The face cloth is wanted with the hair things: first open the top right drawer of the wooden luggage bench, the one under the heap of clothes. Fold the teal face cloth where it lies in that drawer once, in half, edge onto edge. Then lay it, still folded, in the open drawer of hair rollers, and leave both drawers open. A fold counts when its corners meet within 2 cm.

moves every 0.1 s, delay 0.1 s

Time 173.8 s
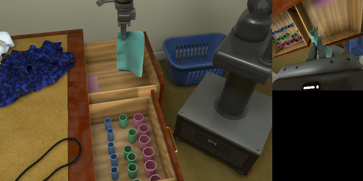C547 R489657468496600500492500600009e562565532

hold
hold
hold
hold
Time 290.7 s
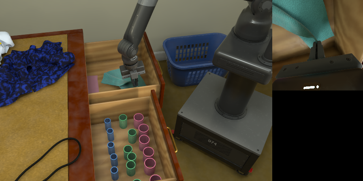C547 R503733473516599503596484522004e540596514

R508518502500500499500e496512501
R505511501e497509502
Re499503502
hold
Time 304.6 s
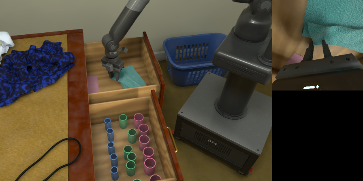C547 R473746499503600499588497453030e536614524

R500503500497500496500
R500504500496500495500
hold
hold
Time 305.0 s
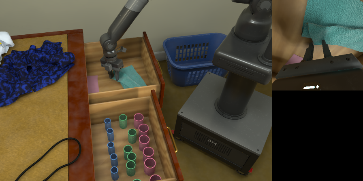C547 R473746499508600495588491453030e536617526

R500502500500500500500
hold
hold
R500502500500500500490
R500503500500500500490
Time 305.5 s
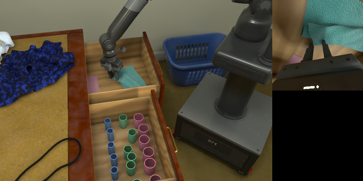C547 R473746499509599495588489453030e536618527

R500503500500500501490
hold
R500502500500500501490
R500503501500500501490
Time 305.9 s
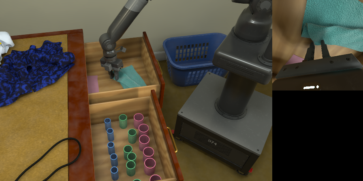C547 R473746499510599494587489453024e536618527

R500503501500500501491
R500503501501500501494
R499503501501500500495
R500502500500500500500
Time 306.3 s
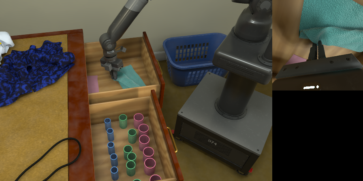C547 R473746499509599495587489453005e536617526

hold
R500503501
R501503501500500500490
hold
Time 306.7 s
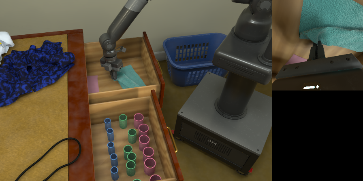C547 R473746499509599495587489453005e536618526

hold
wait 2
R502495502501494502500
R504489504502488503500
R505484505502484504500
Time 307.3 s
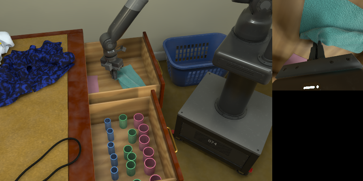C547 R474745499508600496590491458003e536616527

R505482505501482503500
R506481506501481503500
R507484507501481503500
R507488506501481502500
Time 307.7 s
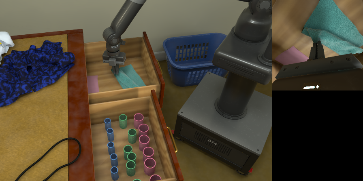C547 R476738502504600499598496483003e538607529

R506491506501481501500
R506492507500481501500
R507492507500481501500
R507494507500481501500
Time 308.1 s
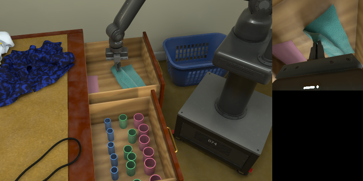C547 R478734504502600500600498507003e541602533

R507495507500481501500
R507496507500480501500
R507497508500480501500
R507499508500481500500
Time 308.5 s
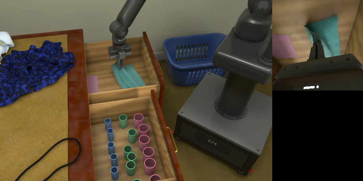C547 R482732508500600500592500539003e543599538

R508500508500481500500
R508502508500481500500
R507503509500481500500
R507504509500481500500
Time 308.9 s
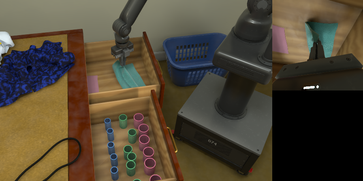C547 R485732511499600500578500563003e545599543

R507504509501481500500
R507505508501481500500
R506506508500481500500
R507510510500483500500
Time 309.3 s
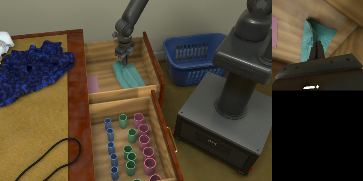C547 R487734515499600501560500580003e546600548

R508513511500484500500
R508514511501486500500
R506512509500488500500
R504507505500493500500
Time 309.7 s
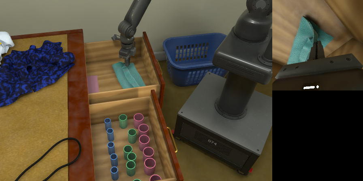C547 R491740519499600500537500593003e547603553

hold
R500500500
hold
R500499500501499500500
R501492503503495503500
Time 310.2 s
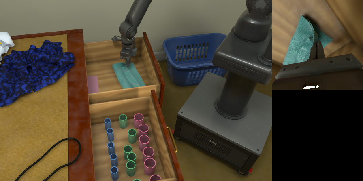C547 R491741520499600500534500594003e547605554

R501485506506491506500
R501482508509489508500
R502484509510488508500e503472478
R504489512510487506500
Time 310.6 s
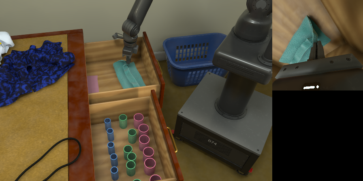C547 R491737522493600506525496597003e548596549

R506496514510487504500
R506505512508489503500
R506512509506493502500
R505515506504497501500
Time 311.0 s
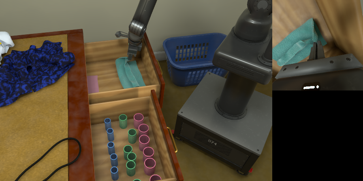C547 R494734528481597518506483598003e548590541

R503515504503499500500
R501509502
hold
hold
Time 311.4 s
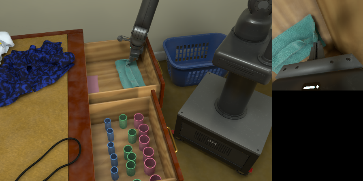C547 R495740530480596521504479598003e546593538

R500500500
hold
R500500500500500500521
hold
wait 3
